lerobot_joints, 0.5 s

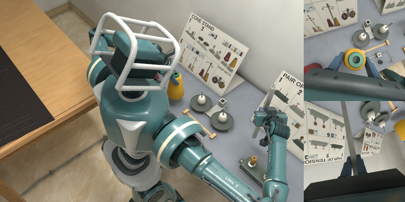R joints 56 86 -61 122 -78 31 -19, 469 -257 294, 60 59 -54, -71 71 0, 16. L joints 58 68 -68 139 -120 70 37, 377 183 198, 39 -27 -88, -56 -83 1, 62. Torso joints 477. Base. Camera -283 -577 1271, 35 52 -78, 79 -61 -6
{"right_j1.pos": 56.4, "right_j2.pos": 86.1, "right_j3.pos": -60.6, "right_j4.pos": 121.8, "right_j5.pos": -78.3, "right_j6.pos": 31.3, "right_j7.pos": -19.1, "right_grip.pos": 14, "left_j1.pos": 57.9, "left_j2.pos": 68.4, "left_j3.pos": -67.9, "left_j4.pos": 139.1, "left_j5.pos": -119.6, "left_j6.pos": 69.7, "left_j7.pos": 36.8, "left_grip.pos": 57, "t1.pos": 477.2, "forward.pos": 0.0, "left.pos": 0.0, "turn_left.pos": 0.0}

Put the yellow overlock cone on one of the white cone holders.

{"right_j1.pos": 56.4, "right_j2.pos": 86.3, "right_j3.pos": -60.5, "right_j4.pos": 121.9, "right_j5.pos": -78.1, "right_j6.pos": 31.4, "right_j7.pos": -19.1, "right_grip.pos": 6, "left_j1.pos": 66.2, "left_j2.pos": 38.5, "left_j3.pos": -69.5, "left_j4.pos": 135.9, "left_j5.pos": -122.8, "left_j6.pos": 90.1, "left_j7.pos": 55.1, "left_grip.pos": 41, "t1.pos": 476.8, "forward.pos": 0.0, "left.pos": 0.0, "turn_left.pos": 0.0}
